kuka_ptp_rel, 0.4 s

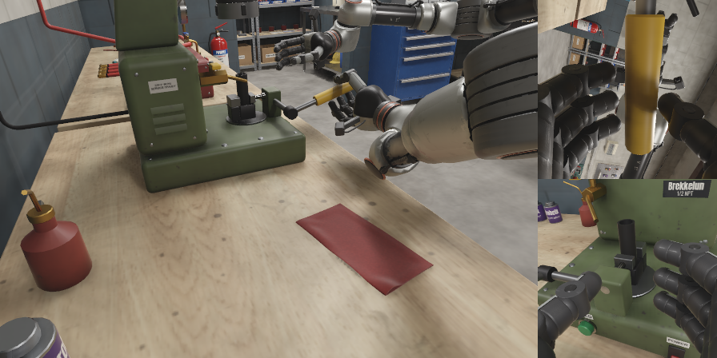R joints 41 69 -35 86 146 -42 18, 683 -430 189, 66 74 -12, 75 -67 0, 40, tips 0 -29 145, 23 28 147, 0 28 147, -23 28 146. L joints 81 -4 -122 78 -54 -43 -20, 556 -288 135, 51 -86 5, 17 15 97, 30, tips 0 33 145, 23 -18 146, 0 -14 146, -23 -11 145. Torso joints 730. Camera 618 539 368, 12 -87 -48, -99 -11 -5

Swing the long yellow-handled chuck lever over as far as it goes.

R: PTP_REL {A1 -0.16, A2 -0.02, A3 0.05, A4 0.00, A5 0.08, A6 0.03, A7 -0.18}
R: GRIP(39.9)
L: PTP_REL {A1 0.13, A2 3.62, A3 -0.69, A4 6.32, A5 0.21, A6 -2.81, A7 -2.41}
L: GRIP(69.5)
L: SET_thumb({thumb_x 0.0, thumb_y 6.9, thumb_z 0.2})
L: SET_index({index_x 0.0, index_y -12.3, index_z 0.8})
L: SET_middle({middle_x 0.0, middle_y -14.1, middle_z 0.3})
L: SET_ring({ring_x 0.0, ring_y -18.0, ring_z 1.1})
SET_torso({t1 1.4})
